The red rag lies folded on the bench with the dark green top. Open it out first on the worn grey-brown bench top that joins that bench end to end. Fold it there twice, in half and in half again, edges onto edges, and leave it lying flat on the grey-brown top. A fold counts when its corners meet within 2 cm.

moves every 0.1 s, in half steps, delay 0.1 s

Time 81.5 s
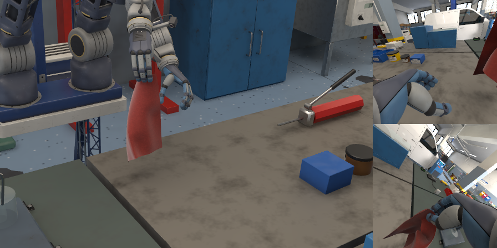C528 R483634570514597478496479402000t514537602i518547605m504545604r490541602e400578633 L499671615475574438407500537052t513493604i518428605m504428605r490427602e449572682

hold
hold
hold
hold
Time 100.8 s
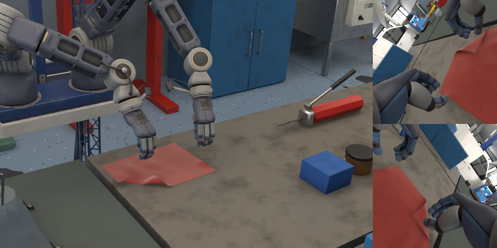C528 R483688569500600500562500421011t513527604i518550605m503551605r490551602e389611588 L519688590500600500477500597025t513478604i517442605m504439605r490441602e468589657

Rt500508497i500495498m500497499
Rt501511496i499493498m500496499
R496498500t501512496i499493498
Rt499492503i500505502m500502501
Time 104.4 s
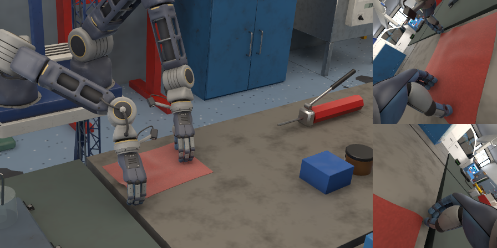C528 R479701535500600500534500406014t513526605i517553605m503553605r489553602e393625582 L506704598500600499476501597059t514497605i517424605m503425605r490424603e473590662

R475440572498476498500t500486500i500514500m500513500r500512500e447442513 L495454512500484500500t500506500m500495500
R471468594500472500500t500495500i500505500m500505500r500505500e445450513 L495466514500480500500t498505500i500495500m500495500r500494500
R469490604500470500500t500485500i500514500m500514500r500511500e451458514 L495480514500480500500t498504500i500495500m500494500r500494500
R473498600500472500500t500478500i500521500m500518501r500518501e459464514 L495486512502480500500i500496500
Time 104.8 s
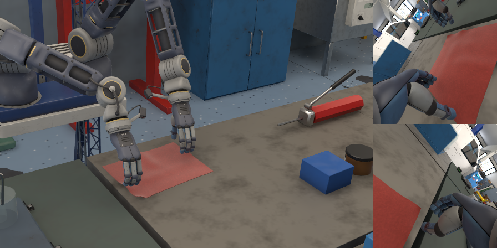C528 R474691551500600500550500413035t513516605i518563605m503563605r489563602e382613585 L505696601500600499464501593074t514505605i518418605m503418605r490418602e467584665

R482500563502482500500t500481500i500518500m500519500r500517500 L495492508
Rt500487499i500510500m500513500r500514499 L500496504500496500500
Ri500505499m500506499r500508499
Ri500503500
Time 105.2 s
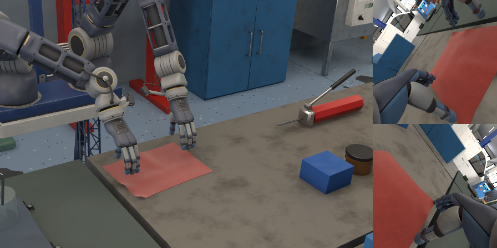C528 R471691561500600500559500420076t512495605i518583606m503584606r489582602e379611586 L505695602500600500457500590079t513507604i518415605m503415605r490414602e464583665

R498498502
hold
R500496502e498508504 L498498502e505508516
Re497512508 Le509516531
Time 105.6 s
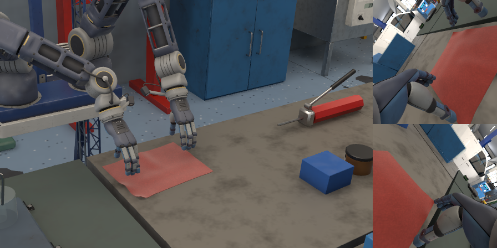C528 R471691561500600500559500419079t512493604i518586605m503585605r489586602e379611586 L505695602500600500457500590079t513507604i518415605m503415605r490414602e465584666

R498498502e497514508 Le511518535
R498498502e497510506 Le512514527
Re500508502
hold
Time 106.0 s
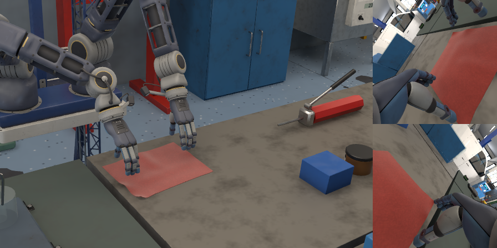C528 R471691561500600500559500419079t512493604i518585605m503585605r489586602e378614588 L505695602500600500457500590079t513507604i518415605m503415605r490414602e467587672

hold
hold
hold
L498498502
L496496502e498498498
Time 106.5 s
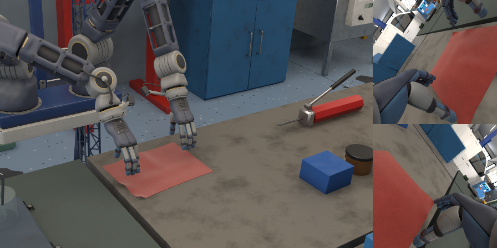C528 R471691561500600500559500419079t512493604i518585605m503585605r489586602e378614588 L505695602500600500457500590079t513507604i518415605m503415605r490414602e467587672

L494494503500500502500e496498500
L492494503
L491494505500502502500
L489492507500502502500e494494503
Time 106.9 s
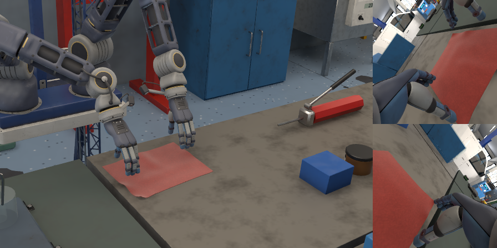C528 R471691561500600500559500419079t512493604i518585605m503585605r489586602e378614588 L503694602499600500458500591079t513507604i518415605m503415605r490414602e466586673

L487490509500500504500
L485490509502500504500
L485492513502500504500e489494505
L485492515504500504500e493494511
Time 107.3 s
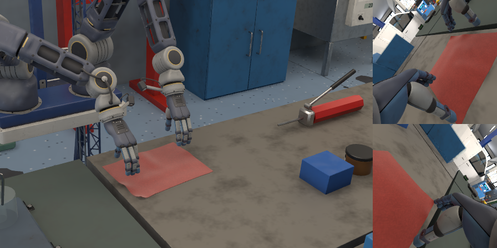C528 R471691561500600500559500419079t512493604i518585605m503585605r489586602e378613588 L500692604496600501458498591079t513507604i518415605m503415605r490414602e463584673

L486492517506500505500e491494509
L484492517506500505500e488494505
L486494521506498505500e488492505
L488494523508498503500e487494507
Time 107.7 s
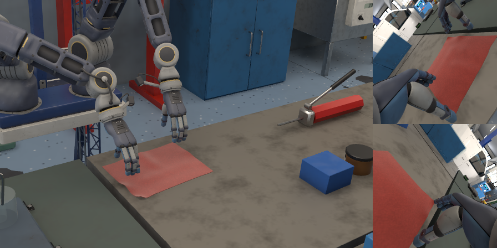C528 R471691561500600500559500419079t512493604i518585605m503585605r489586602e378613588 L497691608493600505458493590079t513507604i518415605m503415605r490414602e460583675

L490494521508498503500e487494507
L492496521508496503500e488494505
L494496522508496501500e490494503
L496494520508496499500e489494505
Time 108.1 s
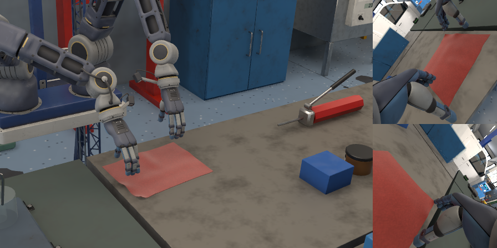C528 R471691561500600500559500419079t512493604i518585605m503585605r489586602e378614588 L496690612491599510456487589079t513507604i518415605m503415605r490414602e458581677

L498496518506496499500e492496503
L499496516506498499500e494498503
L499496514504498498500
L499496510502498500500
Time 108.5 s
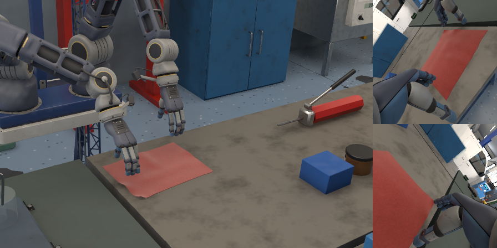C528 R471691561500600500559500419079t512493604i518585605m503585605r489586602e378614588 L496689616492599515454483587079t513507604i518415605m503415605r490414602e456580678

L499498506502498500500
L500498504
hold
hold
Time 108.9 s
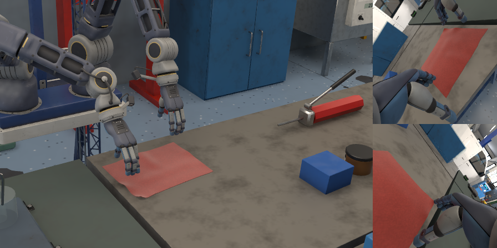C528 R471691561500600500559500419079t512493604i518585605m503585605r489586602e378614588 L496689616492598515453482587079t513507604i518415605m503415605r490414602e455580678

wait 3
Re500504502 Le500506504
R500496502
Re498508504 L500496502e491510505
Re498510504 Le489512505
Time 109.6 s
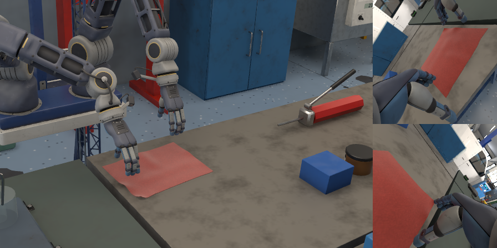C528 R471691562500600500559500419079t512493604i518585605m503585605r489586602e378614588 L496689616492598515453482587079t513507604i518415605m503415605r490414602e454581679

Re497512506 Le487514507
Re497512506 Le487514507
Re495514506 Le487518509
Re495516508 Le487520511
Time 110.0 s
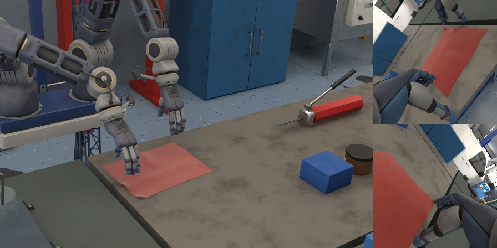C528 R471691562500600500559500420079t512493604i518585605m503585605r489586602e377617590 L496689616492598515453482587079t513507604i518415605m503415605r490414602e452585680

Re495516508 Le485522511
Re495518510 Le483524511
Re495520510 Le483526511
Re495524510 Le483528512
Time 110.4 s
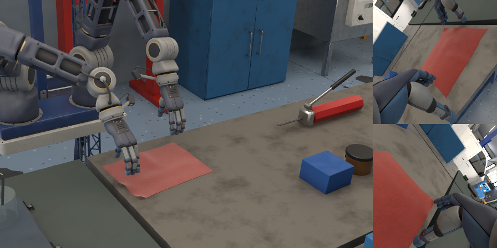C528 R471691562500600500559500420079t512493604i518585605m503585605r489586602e376621592 L496689616492598515453483587079t513507604i518415605m503415605r490414602e448590683

Re495524510 Le483530512
Re495526510 Le483532512
R498496500e495528510 Le483534512
Re495530510 Le483536512
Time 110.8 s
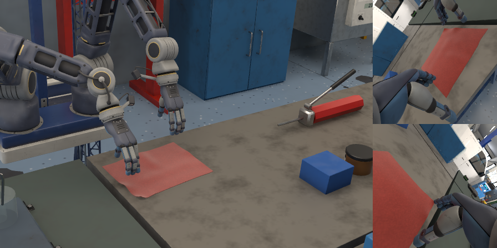C528 R471691562500600500559500419079t512493604i518585605m503585605r489586602e375626594 L496689616492598515453483587079t513507604i518415605m503415605r490414602e444597686

Re497530510 Le483538511
Re497530510 Le485538511
Re499530510 L498496500e487538511
R500498502e499532510 Le487538509
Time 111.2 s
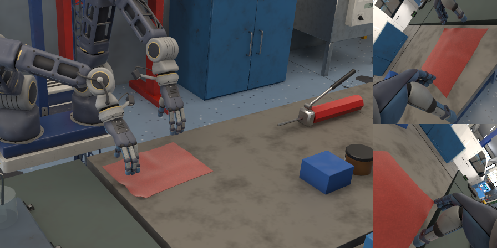C528 R471691561500600500559500419079t512493604i518585605m503585605r489586602e374633596 L496689616492598515453483587079t513507604i518415605m503415605r490414602e441605688

Re499532508 Le487538509
Re499532508 Le489538509
Re499532508 Le491538507
Re501532508 Le491538507
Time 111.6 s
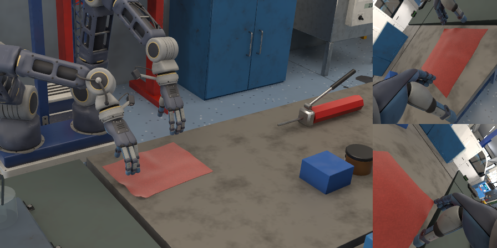C528 R471691561500600500559500420079t512493604i518585605m503585605r489586602e374640598 L496689616492598515453483587079t513507604i518415605m503415605r490414602e438613690

Re501532508 Le491538505
Re503532508 Le491540505
Re503534508 Le493540505
Re503536506 Le495540506
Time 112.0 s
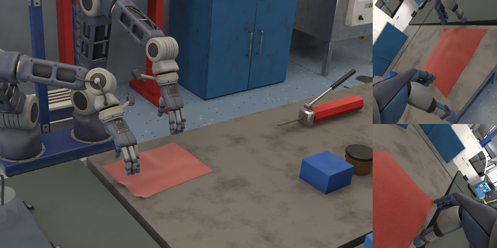C528 R471691561500600500559500419079t512493604i518585605m503585605r489586602e374647600 L496689616492598515453483587079t513507604i518415605m503415605r490414602e436622691

Re505534507 Le496540504
Re505534507 Le496540504
Re505534507 Le496540502
Re507534507 Le498540502
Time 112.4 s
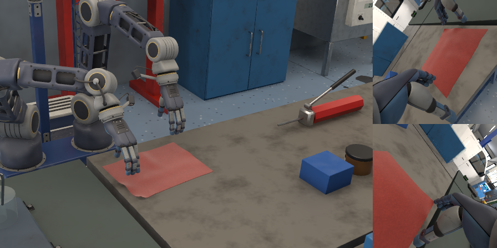C528 R471691561500600500559500419079t512493604i518585605m503585605r489586602e375654601 L496689616492598515453483587079t513507604i518415605m503415605r490414602e435630692

Re509534507 L498500502e498540502
Re509536507 Le500540500
Re509536507 Le500542500
Re511536507 Le502542498
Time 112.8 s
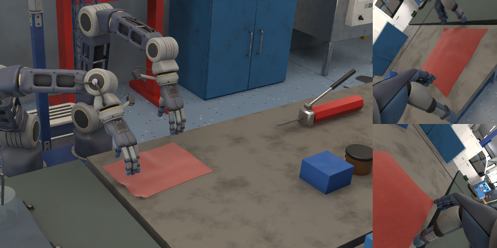C528 R471691561500600500559500419079t512493604i518585605m503585605r489586602e377662603 L496689616492598515453483587079t513507604i518415605m503415605r490414602e435639693

Re511536507 Le502542498
R500500502e513536507 Le504540496
Re512532505 Le504536496
Re510526505 Le504530496
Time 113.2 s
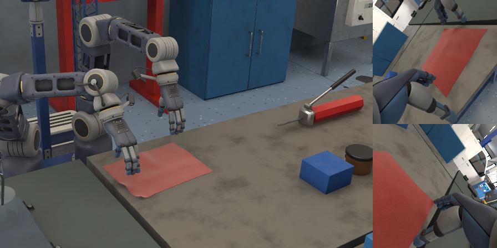C528 R471691561500600500559500419079t512493604i518585605m503585605r489586602e379669604 L496689616492598515453483587079t513507604i518415605m503415605r490414602e435648692

Re510522505 Le504524498
Re510520503 Le504522498
Re508518503 L500500502e502520498
Re508516503 Le502518496
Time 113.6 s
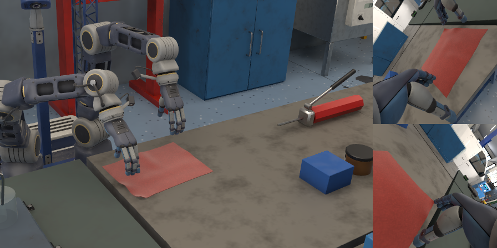C528 R471691561500600500559500419079t512493604i518585605m503585605r489586602e381673605 L496689616492598515453482587079t513507604i518415605m503415605r490414602e436653692

hold
Re504512502 Le502512498
hold
hold
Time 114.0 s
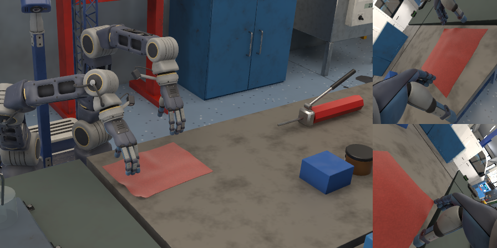C528 R471691561500600500559500420079t512493604i518585605m503585605r489586602e383676606 L496689616492598515453482587079t513507604i518415605m503415605r490414602e436655691

hold
hold
hold
R481504530502498502500 L498506502498496498500
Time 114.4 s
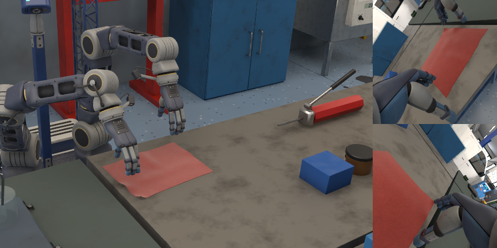C528 R471691561500600500559500419079t512493604i518585605m503585605r489586602e382675606 L496689616492598515453482587079t513507604i518415605m503415605r490414602e436655691

R463506559506498505500e454484520 L496512502496492498500
R456508568507496507500e450484522 L494514501496490498500
R458512568509496507500e450484522 L494518499496490498500
R458518566508496505500e448484521 L494526499494492497500
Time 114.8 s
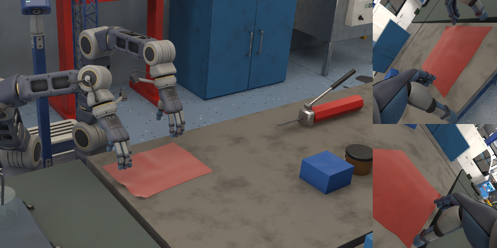C528 R462693575496600505561506421079t512493604i518585605m503585605r489586602e372672611 L495692616492599512447485584079t513507604i518415605m503415605r490414602e434655693

R460526563506496505500e450488520 L496532502494492497500
R472530546 L498532502496494498500
R484528527 L498530502498496498500
R491522511502500500500 L498524502498498498500
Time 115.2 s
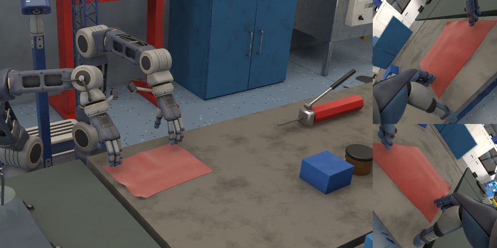C528 R456700585494600507562509422079t512493604i518585605m503585605r489586602e363670614 L495700616494599509443489581079t513507604i518415605m503415605r490414602e431655695

R497514506 L498516502
R500512502 L500512502
R498512502 L500512504
R493508509498502498500 L495508510496502498500
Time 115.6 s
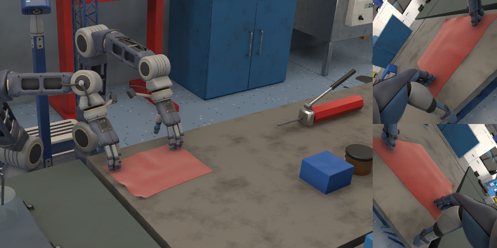C528 R456703585494600508563510423079t512493604i518586605m503585605r489586602e362670614 L494703616494599508443490581079t513507604i518415605m504414605r490414602e431655695

R486506519494502495500 L490508517494502495500
R481508528489504493500m500499501 L486508525489502493500
R481512532483504488500t500501500i500499500m500498501r500498500 L484512527483504490500t500499501i500501501m500502501r500504500
R481514534479504484500t500505501m500496501r500495500e449494532 L483514529477506486500m500504501r500501500
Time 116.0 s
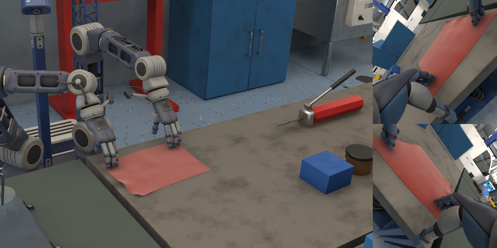C528 R453704590501600499561499421080t512494604i518586605m503587605r489585602e355667620 L492704620501600499444501583081t513507604i518414605m503412605r490415602e423655701

R479516534474504480500t500503500i500498500m500494501r500497500e445498531 L483516529472506481500t500496500i500504500m500506501r500503500
R481516532472504477500t500503501m500497501r500497500 L484516527470504481500t500496501i500504501m500503501r500503500
R483516531470504479500t500508501i500495501m500496500r500498500 L486516525470504481500t500498500i500504500m500505500r500505500
R486514527470504479500t500503499i500494500m500494500r500497500 L488514521468504481500t500497499i500505500m500505500
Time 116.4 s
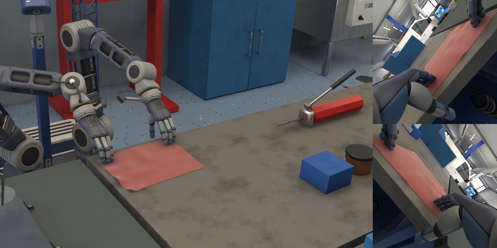C528 R450707595516596477556472422074t513499606i518584605m503586605r489581602e344667627 L490707624514596477449528582074t513503605i518416605m503415605r490419602e414657713

R486512525472504479500t500506499m500489500r500495500 L490512519468504481500t500493499i500506500m500510500r500505500e513514577
R490510519478502482500t500499499i500495500m500494501r500495500 L493508515475502484500t500498499i500505500m500505500r500505500e530514573
R493506513481502486500t500502499i500494500m500494500r500496500 L497504512483502488500t500496500i500505500m500505500e548516571
R493506509485502491500t500500499i500499500m500499500r500497500 L497504510485502491500i500501500m500501500r500503500
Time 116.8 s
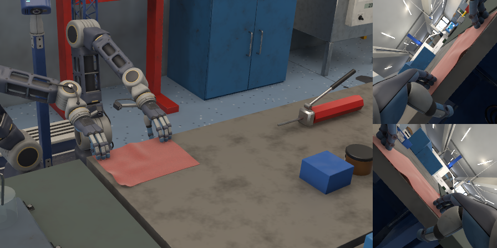C528 R448709599528587460549451428064t513503605i518578605m503579605r489575602e340666632 L489708626525587458456548576063t513498604i517423605m503423605r490425602e420660729

R495506510485502491500t500506500i500497500m500498500 L495506508485502493500i500502500m500502500r500503500
R495504512483502488500i500494500m500495500r500496500 L495506508483502490500t500495500i500505500m500505500r500504500
R493504511479502486500i500494500r500496500 L495504508477502488500m500505500
R493504509479502486500i500494500m500495500e506498497 L495504506477502488500t500496500i500505500m500505500
